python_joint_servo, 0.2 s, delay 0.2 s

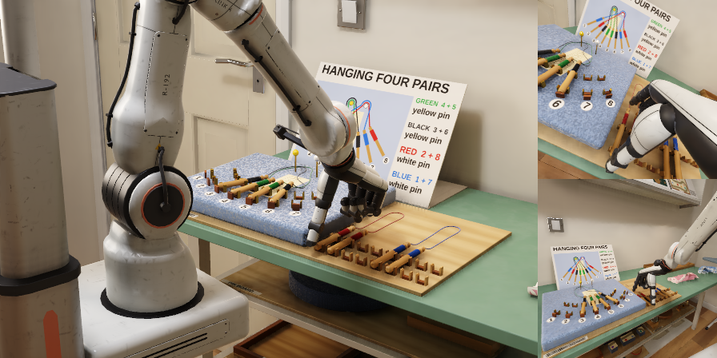R joints 7 4 137 70 23 -90, 527 50 47, -3 19 -98, 98 18 0, 96, tips 21 -14 176, 21 145 177, 9 62 106, -14 57 94, -30 55 85. Torso joints 453. Camera -602 -1124 713, 60 73 -33, 78 -63 0
arm.servo_j([0.128, 0.069, 2.394, 1.230, 0.406, -1.564])
arm.gripper.move(0.096)
arm.move_thumb(0.021, -0.014, 0.176)
arm.move_index(0.021, 0.145, 0.177)
arm.move_middle(0.009, 0.062, 0.106)
arm.move_ring(-0.014, 0.057, 0.094)
arm.move_little(-0.030, 0.055, 0.085)
torso.move(0.453)

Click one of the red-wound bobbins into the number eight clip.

arm.servo_j([0.127, 0.094, 2.397, 1.312, 0.399, -1.645])
arm.move_thumb(0.021, -0.014, 0.175)
arm.move_index(0.021, 0.147, 0.177)
